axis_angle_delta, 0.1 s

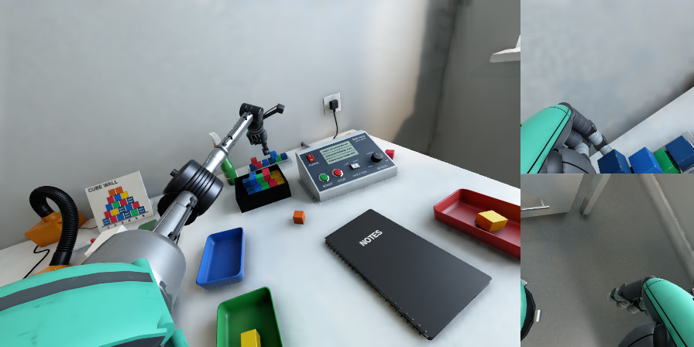R 168 -340 517, -33 0 -94, 94 0 -33, 96, tips 15 -12 123, 21 106 124, 4 106 125, -13 107 122, -28 104 102. L 701 641 828, 8 5 -100, -55 -83 -9, 11, tips 15 -29 124, 15 -65 125, 7 -45 62, -10 -42 56, -22 -42 50. Base. Head 48 15. Camera 230 69 1122, 51 72 -48, 69 -67 -27

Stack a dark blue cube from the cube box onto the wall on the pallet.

right position: 0.0 0.0 0.0; thumb: 0.0 0.0 0.0
left position: -0.2 -0.1 -0.1; rotation: 0.00 0.03 -1.00 0.5; gripper: 0.0; thumb: 0.1 -1.3 -0.4; index: 0.2 1.2 -0.4; middle: 0.0 0.0 0.0; ring: 0.0 0.0 0.1; little: 0.1 0.1 0.1
base: 0.0 0.0 0.0
head: -0.1 0.1
